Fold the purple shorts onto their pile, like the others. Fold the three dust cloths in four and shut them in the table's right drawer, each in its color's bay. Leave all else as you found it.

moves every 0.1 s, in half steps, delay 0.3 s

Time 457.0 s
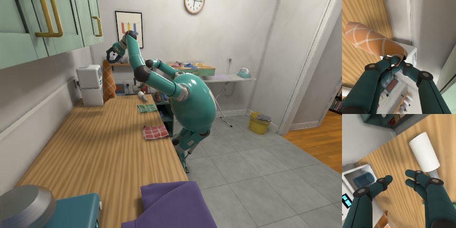C527 R421606610449586496586550492027t500477645i512521647m488521647e467567684 L391540533425564515436424506000t500506647i512494647m488496648e459549470

hold
hold
hold
hold
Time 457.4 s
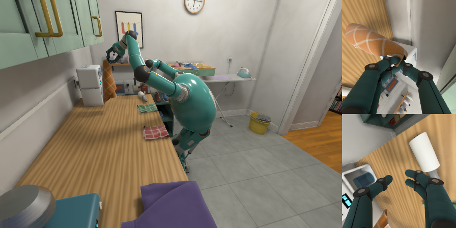C527 R421606610449586496586550492027t500477645i512521647m488521647e467567684 L391540533425564515436424506000t500506647i512494647m488496648e459549470

hold
hold
hold
hold
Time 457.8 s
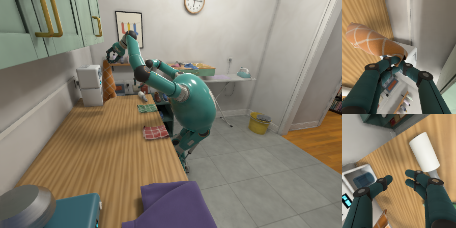C527 R421606610449586496586550492027t500477645i512521647m488521647e467567684 L391540533425564515436424506000t500506647i512494647m488496648e459549470

hold
hold
hold
hold
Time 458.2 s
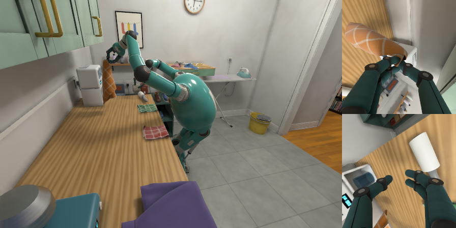C527 R421606610449586496586550492027t500477645i512521647m488521647e467567684 L391540533425564515436424506000t500506647i512494647m488496648e459549470

hold
hold
hold
hold
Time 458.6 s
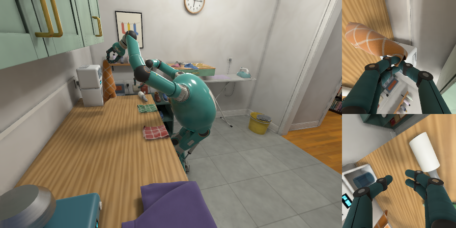C527 R421606610449586496586550492027t500477645i512521647m488521647e467567684 L391540533425564515436424506000t500506647i512494647m488496648e459549470

B499501501
B496505504
B491512509
B486520513
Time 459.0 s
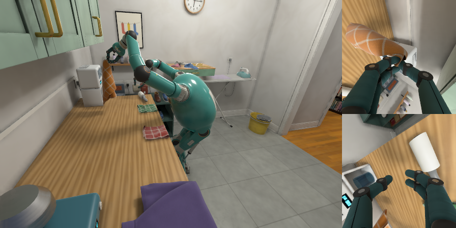C527 R421606610449586496586550492027t500477645i512521647m488521647e467567684 L391540533425564515436424506000t500506647i512494647m488496648e459549470

B482526517
B480530520
B478532522
B478532522
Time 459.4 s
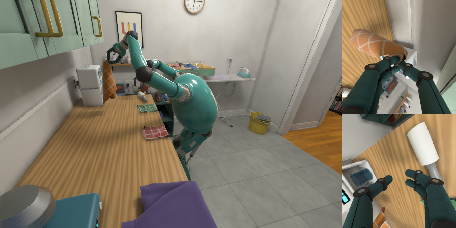C527 R423606602449586494586550494027t500477645i512521647m488521647e467567677 L395540524425564513436424505000t500506647i512494647m488496648e465549463

B479530521
B481526519
B485522515
B489516511
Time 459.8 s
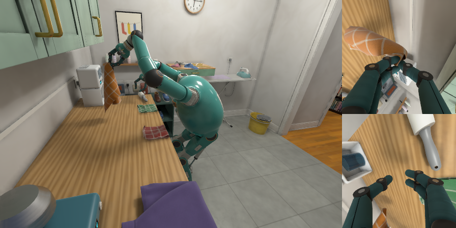C527 R430606579450586491586550499027t500477645i512521647m488521647e469567658 L407540500424564509435424500000t500506647i512494647m488496648e480549444

B494509506
hold
hold
hold
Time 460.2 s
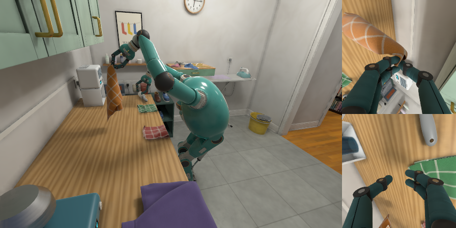C527 R436606563450586489586550504027t500477645i512521647m488521647e471567643 L417539483423564505436423497000t500506647i512494647m488496648e493549431

hold
hold
hold
hold
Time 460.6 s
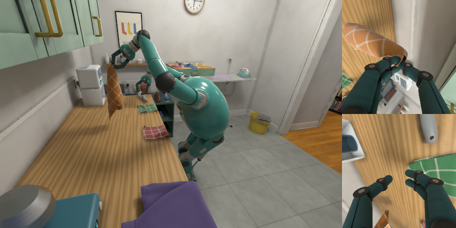C527 R436606563450586489586550504027t500477645i512521647m488521647e471567643 L417540482424564505435424497000t500506647i512494647m488496648e493549430

hold
hold
hold
hold
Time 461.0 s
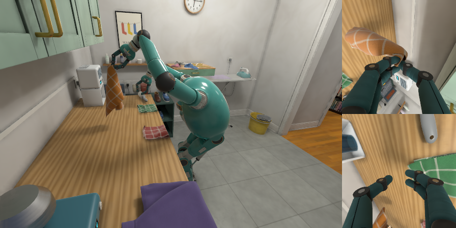C527 R436606563450586489586550504027t500477645i512521647m488521647e471567643 L417540482424564505436424497000t500506647i512494647m488496648e493549430

hold
hold
hold
hold
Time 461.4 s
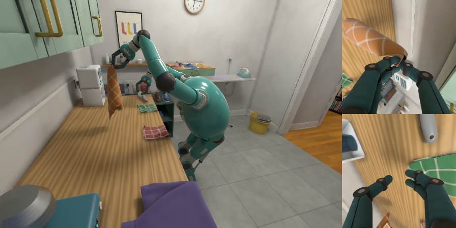C527 R436606562450586489586550504027t500477645i512521647m488521647e471567642 L417540482424564505436424497000t500506647i512494647m488496648e493549430

hold
hold
hold
hold
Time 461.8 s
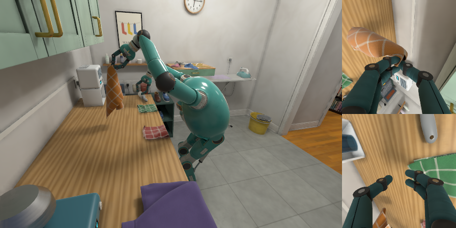C527 R436606562450586489586550504027t500477645i512521647m488521647e471567642 L417540482424564505436424497000t500506647i512494647m488496648e493549430

hold
hold
hold
hold
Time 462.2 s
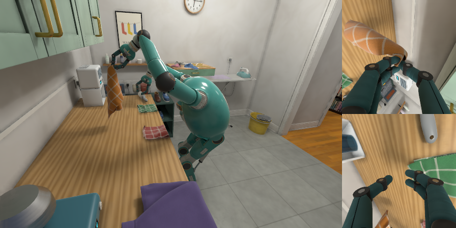C527 R436606562450586489586550504027t500477645i512521647m488521647e471567642 L417540482424564505436424497000t500506647i512494647m488496648e493549430

hold
hold
hold
hold
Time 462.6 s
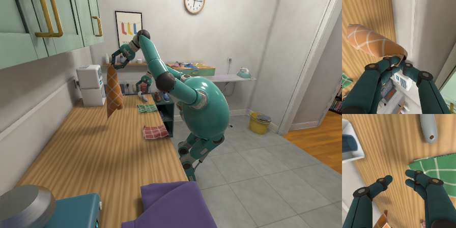C527 R436606562450586489586550504027t500477645i512521647m488521647e471567642 L417540482424564505436424497000t500506647i512494647m488496648e493549430

hold
hold
hold
hold
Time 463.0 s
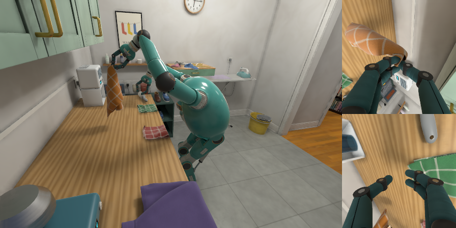C527 R436606562450586489586550504027t500477645i512521647m488521647e471567642 L417540482424564505436424497000t500506647i512494647m488496648e493549430

hold
hold
hold
hold
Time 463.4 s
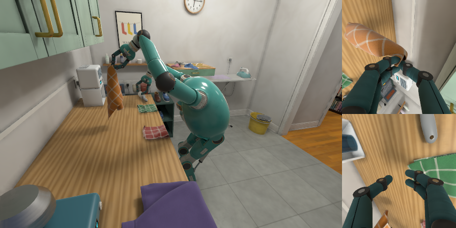C527 R436606562450586489586550504027t500477645i512521647m488521647e471567642 L417540482424564505436424497000t500506647i512494647m488496648e493549430

hold
hold
hold
hold
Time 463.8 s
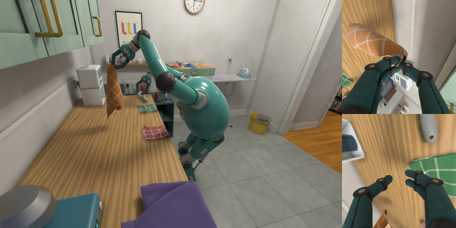C527 R436606562450586489586550504027t500477645i512521647m488521647e471567642 L417540482424564505436424497000t500506647i512494647m488496648e493549430

hold
hold
hold
hold
